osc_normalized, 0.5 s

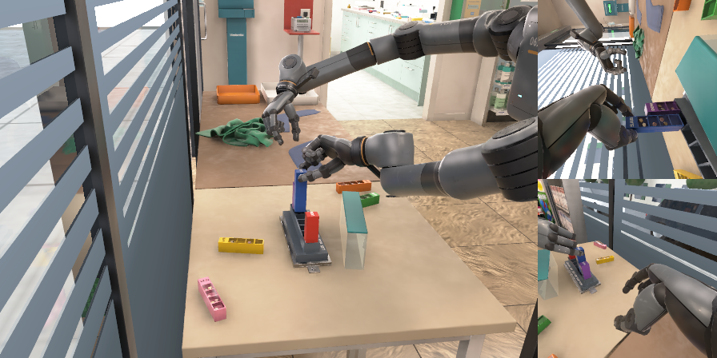R 605 -338 152, -27 39 -88, 82 57 1, 28, tips 17 16 123, 26 76 125, 6 44 75, -13 40 67. L 585 -98 151, 85 4 -53, -20 95 -25, 7, tips 16 -29 123, 25 -61 125, 6 -45 64, -14 -42 56. Base. Camera 693 850 552, -3 -91 -40, -100 3 1

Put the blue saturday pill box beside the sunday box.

[0.000, 0.000, 0.000, 0.000, 0.000, 0.000, 0.42, 0.000, 0.000, 0.000, 0.000, 0.000, 0.000, 0.000, 0.000, 0.000, 0.000, 0.000, 0.000, -0.005, -0.012, -0.011, -0.012, -0.011, 0.010, 1.00, 0.000, 0.000, 0.000, 0.000, 0.000, 0.000, 0.000, 0.000, 0.000, 0.000, 0.000, 0.000, 0.000, 0.000, 0.000]
